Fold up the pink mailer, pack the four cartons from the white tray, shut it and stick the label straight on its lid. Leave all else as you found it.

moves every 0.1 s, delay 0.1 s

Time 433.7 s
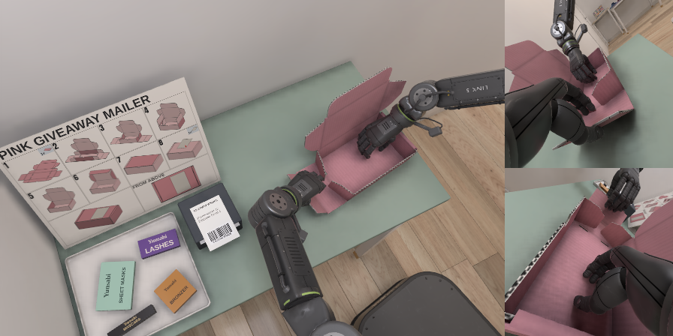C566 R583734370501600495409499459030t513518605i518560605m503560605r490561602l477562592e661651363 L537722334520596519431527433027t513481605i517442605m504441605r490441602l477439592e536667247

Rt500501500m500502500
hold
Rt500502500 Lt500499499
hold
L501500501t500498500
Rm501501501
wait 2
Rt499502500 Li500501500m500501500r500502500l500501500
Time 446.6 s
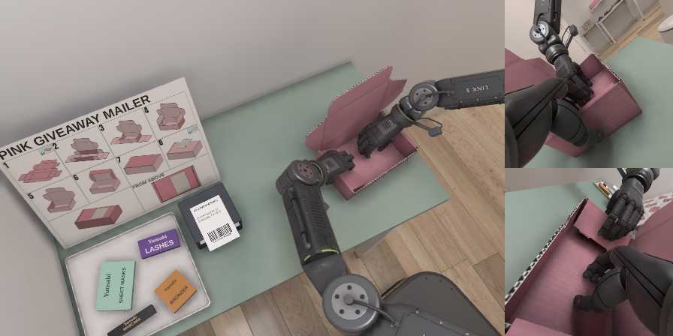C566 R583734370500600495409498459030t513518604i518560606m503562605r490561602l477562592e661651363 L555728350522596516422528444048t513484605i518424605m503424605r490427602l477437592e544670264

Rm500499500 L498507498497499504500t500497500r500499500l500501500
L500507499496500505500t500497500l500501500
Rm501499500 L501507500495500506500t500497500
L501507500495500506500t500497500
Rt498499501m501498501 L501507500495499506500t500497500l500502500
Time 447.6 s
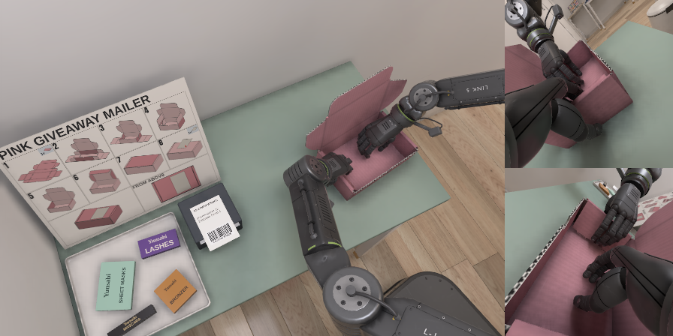C566 R583734370500600495409498459029t513518605i518560606m504560606r490561602l477562592e661651363 L554732349509599508420512442038t512475605i518424605m503424605r489426602l477433591e544667266

Rt498499500 Lt500498500
hold
Lt500497500
Rm499499500
Lt500497500
Lt500497500
L501501501499500501500t500500499i500501500m500501500l500494501
L501501501497500503500t501493497i500505500m500503500r500501500
L501501502496499504500t502486494i499509500m500505500r500502500
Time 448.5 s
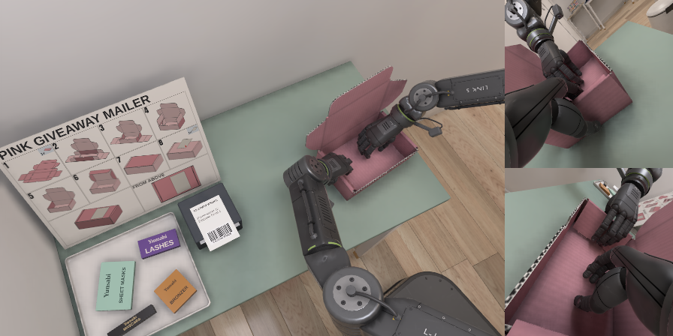C566 R583734370501600495409499459029t512518605i518560606m503560605r490561602l477562592e661651363 L554732349509599507420512442034t513471605i518424605m503424605r489426602l477433591e544667267

Lt502482493i499510500m500506500r500503500
hold
Rt499500500m501500500 Lt501484494i500507500m500504500r500503500
Rm501501500 Lt501485494i500507499m500504499
Rt499501500 Lt501484494r500503500
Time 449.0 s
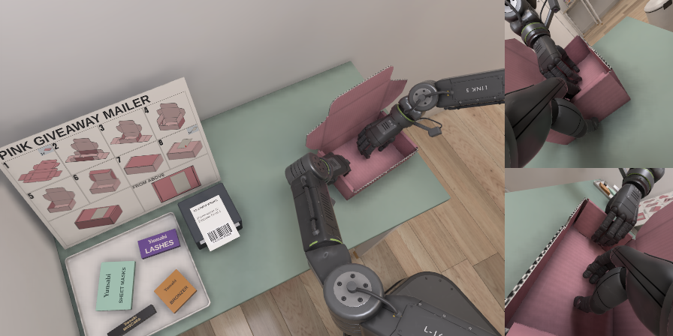C566 R583734370501600495409499459030t512517605i518560606m503559605r490561602l477562592e661651363 L554733349506600504420507440022t513466603i517432606m503430605r490429602l477427592e544666268

Rm500502501 Li500506499m500503499r500503500
Rt499502500
Lt502484493m500502500r500503499
Rm500502501
L503499501500500501500t503478489i500509499m500504500r500503500
L502500500499500502500t503476488i500510499m500504499r500503500
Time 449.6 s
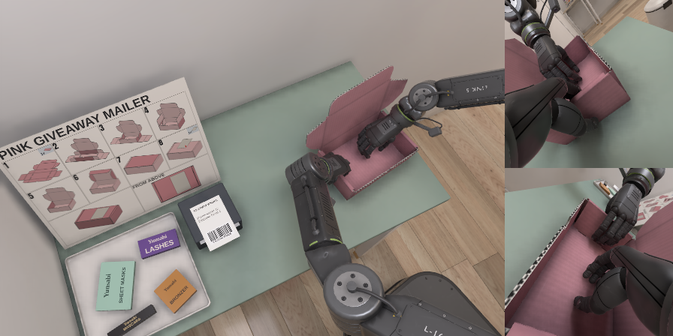C566 R583734370501600495409499459030t512517604i518560606m504559605r490561602l477562592e661651363 L554733349506600504420507440020t513465603i518434605m503432605r489433602l477427592e544665268

Rt500503500m500503501 L501500500498500503500t503475487i500511498m500505499
Lm500505499r500504500
Lt503477488
Rt500503500
Lr500504499
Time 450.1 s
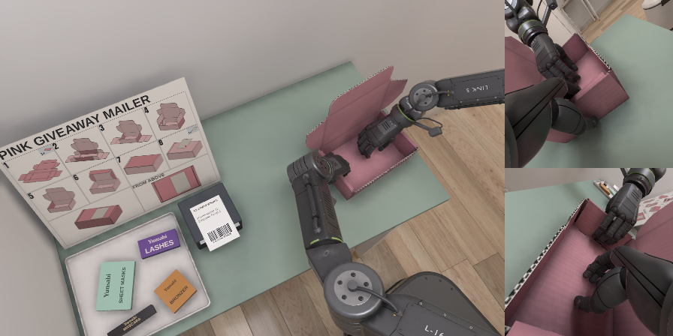C566 R583734370501600495409499459030t512518604i518560606m504560605r490561602l477562592e661651363 L553733348503600502420503440016t513463603i518436605m503434604r489434602l477427592e544665268

Rm499503501
hold
hold
Rt500504500
Rt501504500
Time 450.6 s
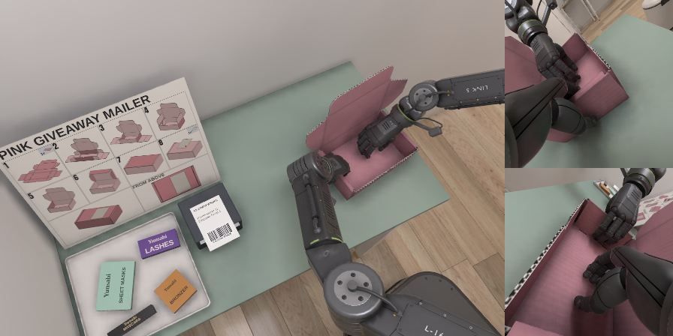C566 R583734370501600495409499459030t512518604i518560606m503560605r490561602l477562592e661651363 L553733348503600502420503440014t513463603i518437605m503435604r489435602l477427592e544665268

Lt502478489
Rm500503501 L502499501t503475486i500510499m500504500r501504500
L501498500499500501500t503474485i500511498m500504499l500501500
L500498500t504472484i500513497m500506499
Lm500506499r500504499
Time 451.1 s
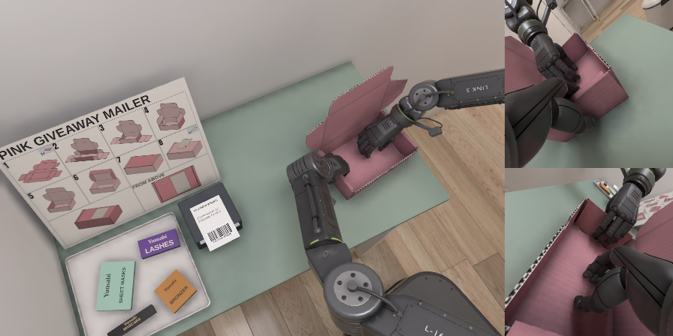C566 R583734370501600495409499459030t512518605i518560606m503560605r490561602l477562592e661651363 L553733348502600502420503440011t513461602i518438605m503436604r490436602l477428592e543664268

Lt503475485i499512497m500506499r500504499
Rt501505500 Lt503476486i499511497m500505499r500503500l500501500
hold
Lr500503500
Lr500504499
hold
Ll500501500
hold
Rt501505499m501502501 Lt502479488i500510498
Lt502481490i500508499m500504499
Lt502482491i500507499m500503499r500503500
L503500501t502482491
Rt501506500 L503502501t501483491i500506498
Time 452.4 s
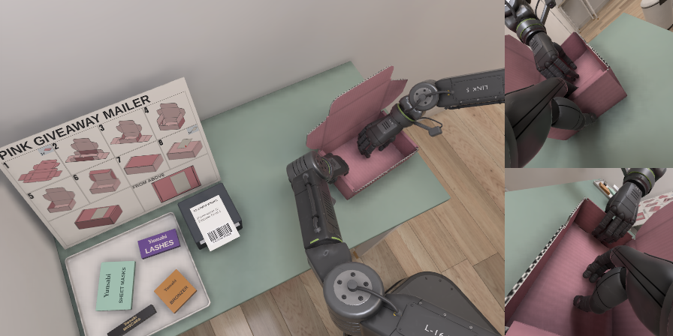C566 R583734371501600495409499459030t513518604i518560606m504561605r490561602l477562592e661651363 L552733348501600501420501440005t513458603i518441605m503440604r490440602l477430592e543664268

L503504501m501502499r500503499
L502505501t502484492i500505499
Rt501506499m499501501 L502506501
L503506501
L503506501t501485493
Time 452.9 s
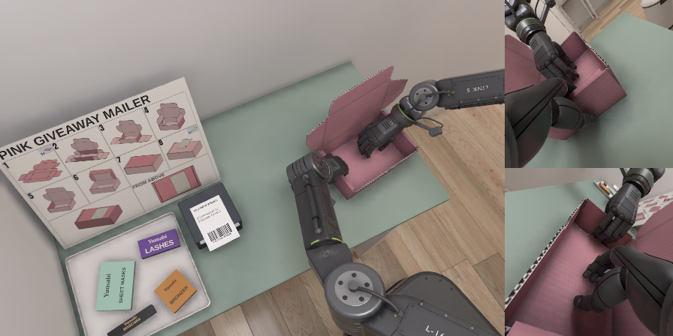C566 R583734370501600495409499459030t512518605i518560606m503561605r490561602l477562592e661651363 L552733348502600501420502440005t512458603i518441604m504440604r490440602l477430592e544665268

Li500505499r500502500
Rm500501501
hold
Lt502485493r500503499
hold
L503507501i500504499
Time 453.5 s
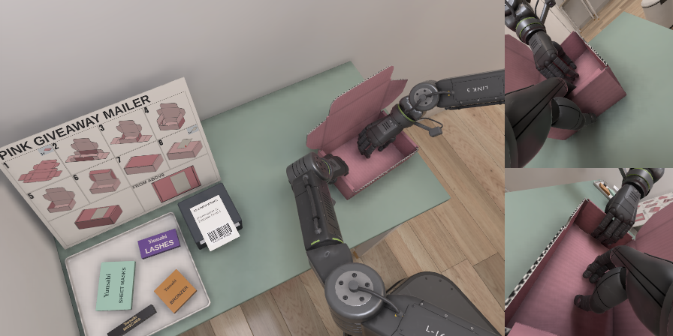C566 R583734370500600495409498459028t513519604i518560606m503560605r490561602l477562592e661651363 L552733348502600501420502440005t512458603i518441604m504440604r490440602l477430592e544665268

L502508501r500502500
L502508501
L502508501m499501500
Rt501504500 L503509501t502486493
L503510501
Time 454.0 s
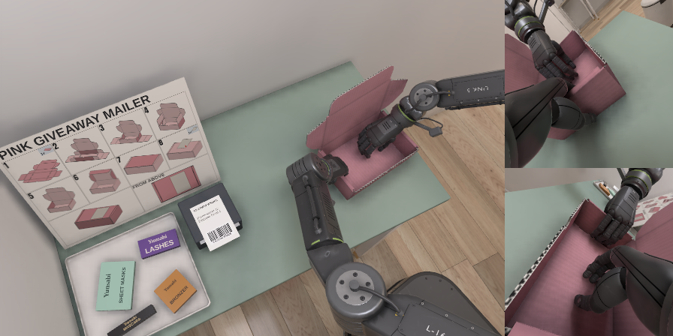C566 R583734370500600495409498459028t512519604i518560606m503561605r490561602l477562592e661651363 L552734348502600502420502440005t512458603i518441604m503440604r489440602l477430592e544665268

L502509501499500500500t503481490i499506499
Rt502503499 Li499505499r500503500
Rm501501500
hold
Rt501502500
L502508501t502486494i500504500r500501500
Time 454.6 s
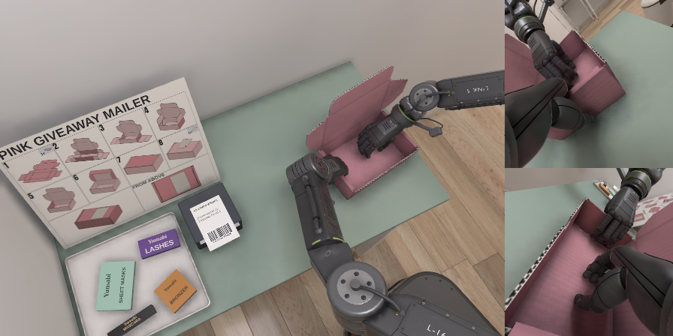C566 R583734370500600495409498459028t513520604i518560606m504561605r490561602l477562592e661651363 L553735348502600502420502441005t512459603i518442604m503440604r489440602l477430592e545666269

Rt501501500 L503506501t501496498i500501500
L504504501t500501500i500499500m500499500r500499500l500499500
L504503501t500501500i500498500m500498500r500498500
Rm500501501 L505501501t500500499m500497500
Rt500500501i500501500 L505500501i500496501r500501500
Rm499501502 L505499502i500496501r500502500l500501500
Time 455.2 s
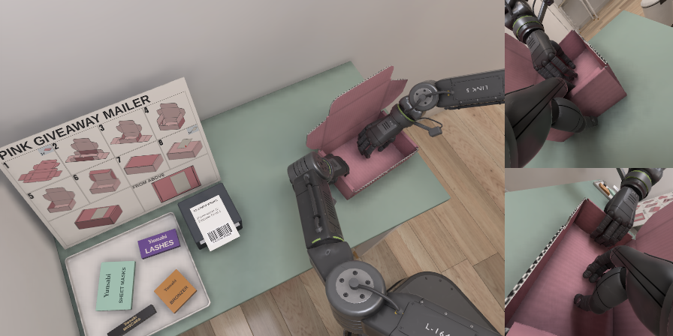C566 R583734370500600495409498459028t513520604i518560606m504560605r490561602l477562592e661651363 L553735349502600501420502440010t511464604i518443603m503439603r489439602l477429592e545666269

L505498503t501496499i500495501r500504500l500502500
Rm499501501 L505497503t501495499m500501501r500504500l500503500
Lt501493498m500502500r500504500l500504500
Rm499502501 Lt502491497i500502500m500504500r500502500l500504500
L503498501t502489497i500504500m500504500l500504500
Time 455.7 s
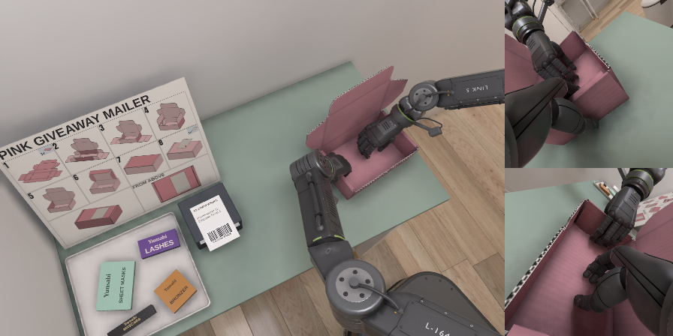C566 R583734370501600495409498459028t513519605i518561606m503559605r490561602l477562592e661651363 L554734349501600500420501440016t511468605i518438604m503439604r489444602l477433592e545665269

Rt500499500 Lt502488496i500505500m500504500l500504500
Rm500503501 Lt502487496i500505500m500504500l500505500
Lt502487495i500502500m500502500r500499500l500502500
L502498501t502497496i500496501m500496501r500495500l500497500
Lt502507497m500496501l500497500
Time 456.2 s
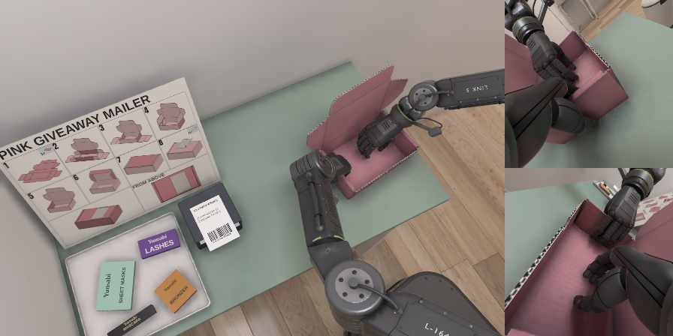C566 R583734370501600495409499459030t513518604i518561606m503559605r490561602l477562592e661651363 L554734349501600500420501440009t511465605i518444604m503445604r489444602l477438592e544665269

Rt500501500m500504501 L501497500t502511497i500497501l500499500
L501496500t502513498m500498500l500502500
L500491499t500510501
L499484500t499506503m500499501
L499478499e493487497
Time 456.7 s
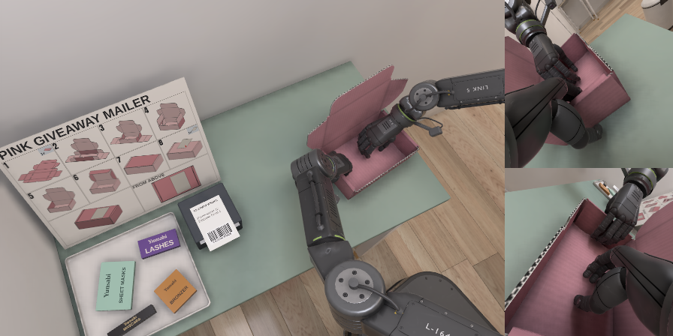C566 R583734370500600495409498459029t513518604i518561606m503560605r490561602l477562592e661651363 L555732349501600501420502440028t514480602i518440605m503440605r489440602l477438592e544665268

L499474499501500499500e491484496
L500472498e491485495
L500472498
L498475498501500498500
L497481497501501497500
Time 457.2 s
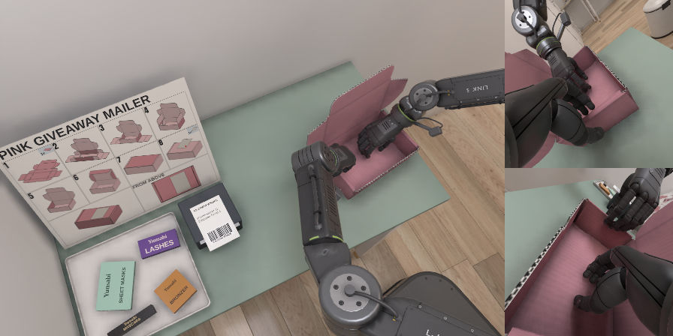C566 R583734370501600495409498459029t513518604i518561606m503560605r490561602l477562592e661651363 L554720349502600502420503440029t513482604i518440605m503440606r489440602l477438592e540658266

Rm500504502 L493488495502502495500
Rt499500501 L491494494504504495500
L492499495503503496500
hold
Rm500504501
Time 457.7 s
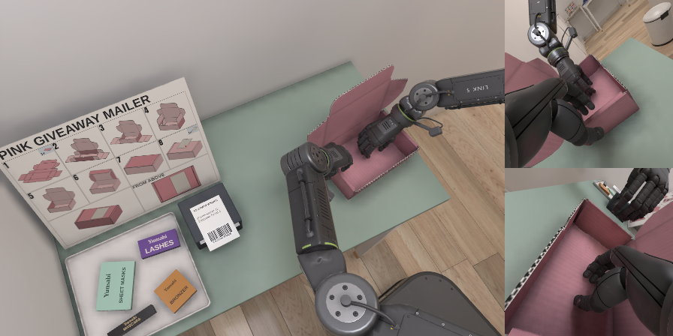C566 R583734370501600495409498459029t513518605i518561606m503560605r490561602l477562592e661651363 L551716347508599506418510444029t513482604i518440605m503440606r489440602l477438592e538658263

hold
hold
Rm500504501 L500504500500501500500
L499508500
L499510501
L500509501
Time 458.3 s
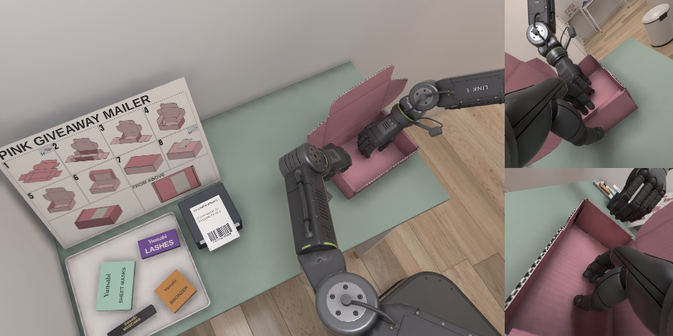C566 R583734370501600495409499459030t513519605i518561606m503561605r490561602l477562592e661651363 L551717347509599506418510444029t513482604i518440605m503440606r489440602l477438592e539659263

Rt499500500 L500508500
L500509500
L500512500
L500513500
Rt500499500m501502501 L499513499
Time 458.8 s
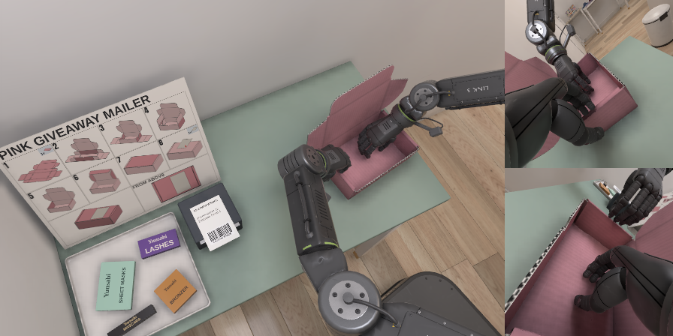C566 R583734370500600495409498459030t512519605i518561606m503562606r490561602l477562592e661651363 L551719347510599507418512445028t513482604i518440605m503440605r489440602l477438592e540660264

Li499499501m500497502
hold
Rm500501501
Rt501499500m500501501 Lm501497503
Rm500501500 L499510499t500503500i499495501m501493503r500496500l500497500
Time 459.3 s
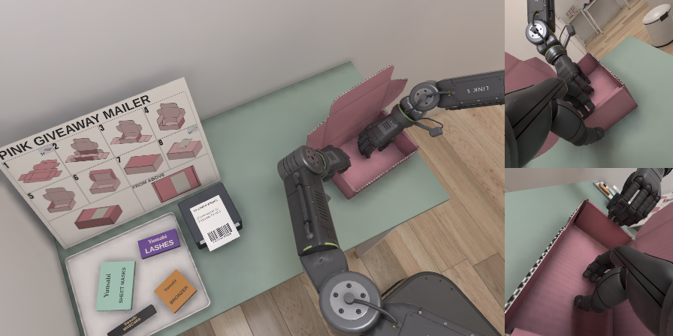C566 R583734370500600495409498459030t512519604i518561606m504561606r490561602l477562592e661651363 L551719347510599507418512445029t513482604i518440605m503441604r489440602l477438592e540661264

L499502499t500505500i499493500m501490503r500495500l500495500
Rm500501500 L500491499i499493500m501489503
L502473500i499494500m500490503e492482496
Rm500501501 L503456499i500499500m500496501
L503451498i501502500m499503499
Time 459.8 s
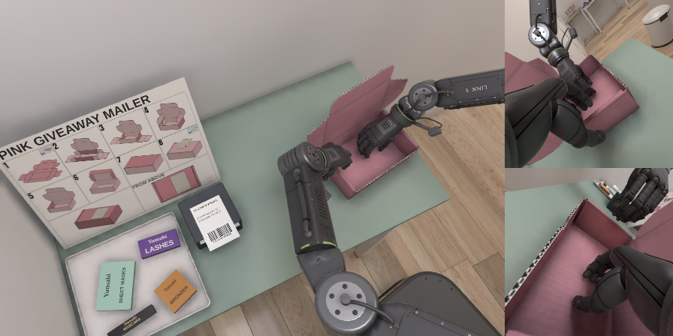C566 R583734370501600495409499459031t513517604i518561606m504561605r490561602l477562592e661651363 L551714347509599506418511444042t513486604i517432605m504430607r489435602l477433592e539659263

L501457498m499505499
L500463500
Rt500501500m500500501 L500466500500499499500m500502499
Rt499501500 L502468499501493498500
L504470498503486497500e491487482
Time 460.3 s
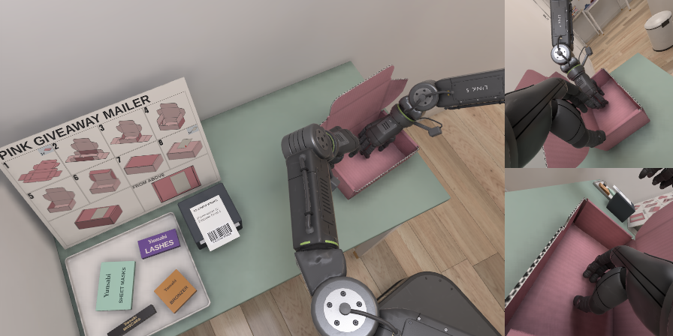C566 R583734370500600495409498459031t513518604i518561606m503561605r490561602l477562592e661651363 L551696347509599506418511444039t513487604i518434605m503435605r489435602l477433592e535650261

L505471498504481495500e490487476
L504471499504479494500
L504472499504478494500
Rt499502501m500500501 L503472499505478495500
L504473498505478495500
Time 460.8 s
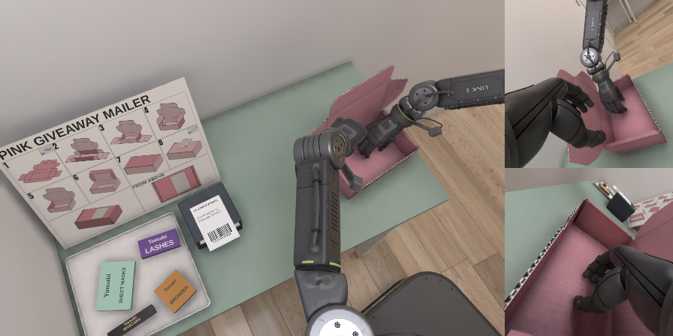C566 R583734370500600495409498459031t513517604i518561606m503561605r490561602l477562592e661651363 L553683347512598515439519423039t513487604i518434605m503435605r489435602l477433592e531644251

L504473499505479495500
Rt499502500 L505473501505479494500
L505473504505479494500e497481489
L506477509504478494500
L506481515504478495500
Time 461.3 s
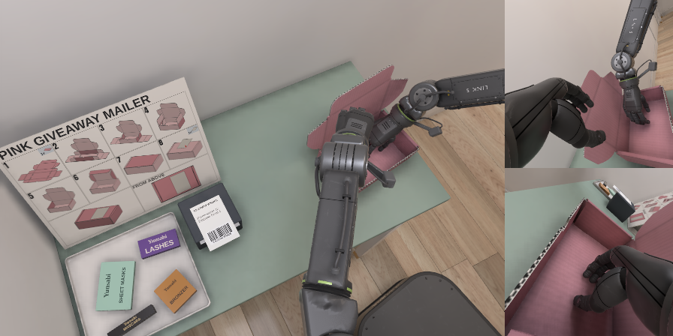C566 R583734370501600495409498459030t513518605i518561606m503561606r490561602l477562592e661651363 L554671347513596527469529409039t513487604i518434605m503435605r489435602l477433592e529637243

Rm500499500 L505486522504478495500
Rt499502499 L504492526505479495500
L503496527505478495500
L502499528505478495500
Rt499503500 L502498528505478495500
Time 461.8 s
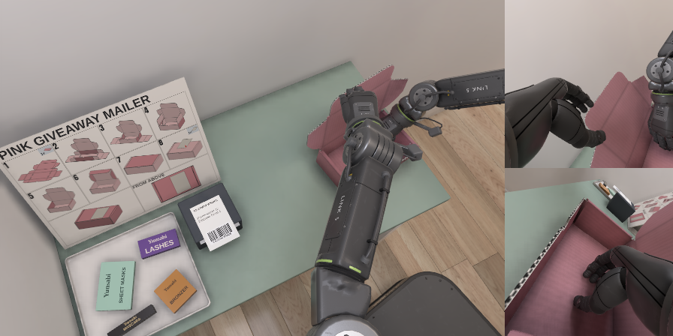C566 R583734370500600495409498459031t513517604i518561606m503561605r490561602l477562592e661651363 L556667358510593536503536407039t513487604i518434605m503435605r489435602l477433592e530633247

L502499529505478495500
L502498528505478495500
L502499528505477495500
Rt499503500 L502499527505477495500e514512533
L502500526504479495500e515509532
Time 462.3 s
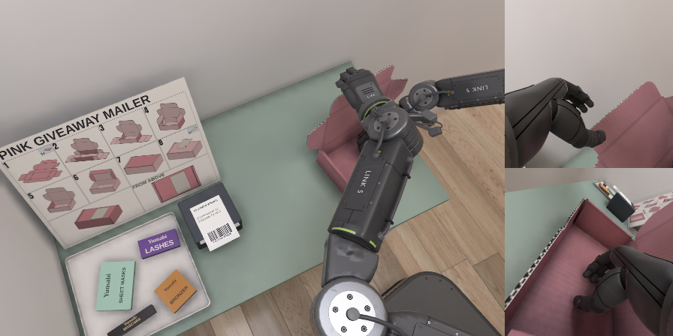C566 R583734370500600495409498459030t513518605i518561606m503561605r490561602l477562592e661651363 L556665370503589545536541416039t513487604i518435605m503435605r489435602l477433592e533639259

Rt499504500 L501500518503485497500e511506522
Le507502514
hold
Rt499503499m501498500
hold
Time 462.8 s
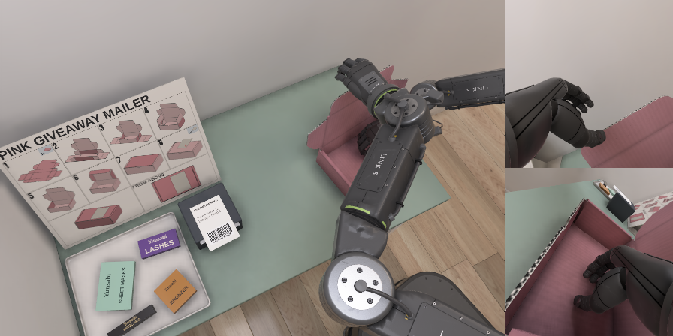C566 R583734370501600495409498459030t513518605i518561606m503561605r490561602l477562592e661651363 L557665376499588548550542425039t513487604i518435605m503435605r489435602l477433592e537641268

L500500500
hold
L499506501
Rm500498500 L497518504
L496527505
Rt498504500 L497530504
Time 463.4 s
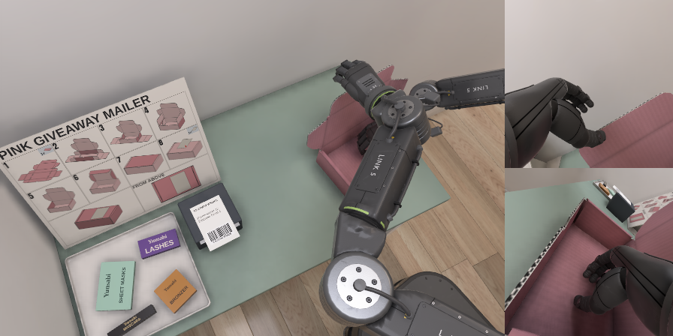C566 R583734370500600495409498459030t513518604i518561606m504561605r490561602l477562592e662651363 L556669377499588548550542425039t513487604i518435605m503435605r489435602l477433592e538642268

L499528502
L500526500
L501521500
L500512500
Rt499503500m499499500
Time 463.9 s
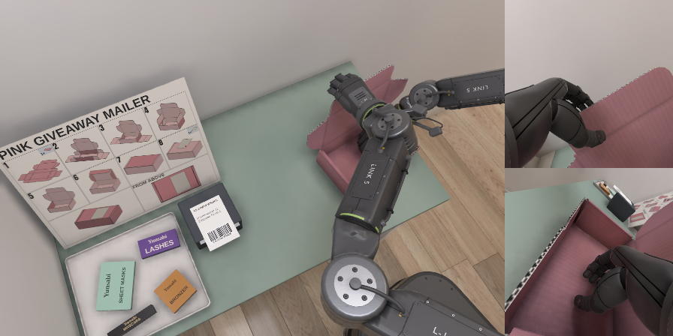C566 R583734370501600495409499459029t512519604i518561606m504560605r490561602l477562592e661651363 L555680378499588548550542425039t513487604i518435605m503435605r489435602l477433592e539649269

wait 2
Rm500500501
hold
Rm500501501
L499500499
hold
Rm500502501
Rt499502500
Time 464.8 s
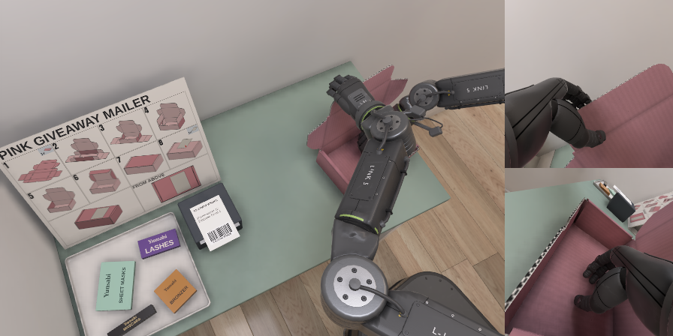C566 R583734370501600495409499459028t512519604i518561606m503559605r490561602l477562592e661651363 L555681378499588548550542425039t513487604i518435605m503435605r489435602l477433592e539650268

Rm501503501
Lt500498500i500503500m500502500r500503500l500501500
Lt500495500i500505500m500504500r500505500l500503500
Rt499502500 Li500505500m500504500r500505500l500503500
Rm500504501 Lt500496500i500505500m500504500r500505500l500504500
Lt500496500i500505500m500504500r500505500l500504500
Rt499501500 Lt500496500i500506500m500504500r500505500l500504500
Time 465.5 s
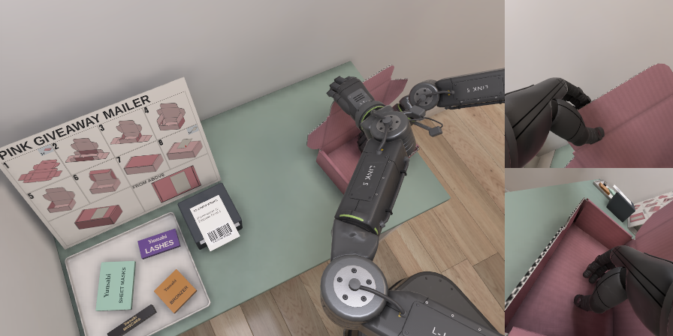C566 R583734370501600495409499459028t513519604i518561606m504559605r490561602l477562592e661651363 L555681378499588548550542425028t513482604i518441605m503440605r489441602l477437592e539650268

Lt500496500i500506500m500504500r500506500l500504500
Lt500496500i500506500m500504500r500506500l500505500
Rm500504501 Lt500496500i500506500m500504500r500506500l500505500
Lt500496500i500506500m500504500r500506500l500506500
Rt499500500 Lt500496500i500506500m500504500r500506500l500506500
